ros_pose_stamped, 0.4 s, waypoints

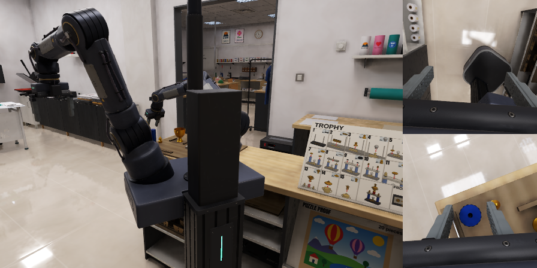R 730 -26 1001, 48 11 -87, 24 -97 0, 51. L 278 441 1183, 0 0 -100, 50 -86 0, 110. Base. Camera -768 320 1361, 88 -40 -27, -42 -91 0
right_pose: {position: {x: 0.7305, y: -0.0263, z: 1.0012}, orientation: {x: -0.960, y: -0.115, z: -0.255, w: 0.029}}
right_gripper: {position: 0.0506}
left_pose: {position: {x: 0.2777, y: 0.4407, z: 1.1833}, orientation: {x: 0.966, y: 0.260, z: 0.001, w: 0.000}}
left_gripper: {position: 0.1100}
base: {forward: 0.0000, left: 0.0000, turn_left: 0.000}

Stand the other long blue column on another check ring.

right_pose: {position: {x: 0.7221, y: -0.0253, z: 0.9762}, orientation: {x: -0.960, y: -0.110, z: -0.258, w: 0.031}}
left_pose: {position: {x: 0.2779, y: 0.4408, z: 1.1833}, orientation: {x: 0.966, y: 0.260, z: 0.001, w: 0.000}}
base: {forward: 0.0001, left: 0.0001, turn_left: 0.000}
